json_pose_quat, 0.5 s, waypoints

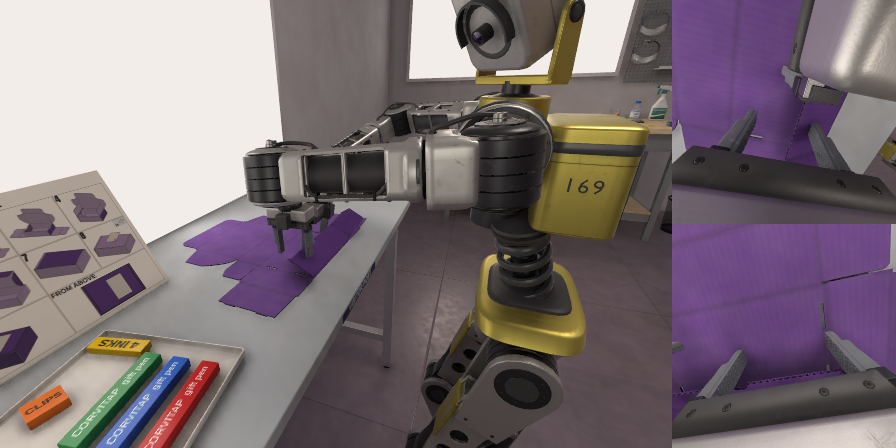R 494 -116 16, 16 1 -99, 5 -100 0, 109. L 484 9 37, -2 -1 -100, -100 -4 2, 73. Base. Camera 49 643 438, 41 -82 -40, -90 -43 -3
{"right": {"position": [0.494, -0.116, 0.016], "rotation": [0.002, -0.996, -0.025, -0.080], "gripper": 0.109}, "left": {"position": [0.484, 0.009, 0.037], "rotation": [0.010, 0.720, -0.694, -0.006], "gripper": 0.073}, "base": [0.000, 0.000, 0.000]}

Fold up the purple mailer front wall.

{"right": {"position": [0.491, -0.118, -0.003], "rotation": [0.002, -0.997, -0.031, -0.070], "gripper": 0.110}, "left": {"position": [0.495, 0.013, 0.028], "rotation": [0.000, 0.716, -0.698, -0.003], "gripper": 0.070}}
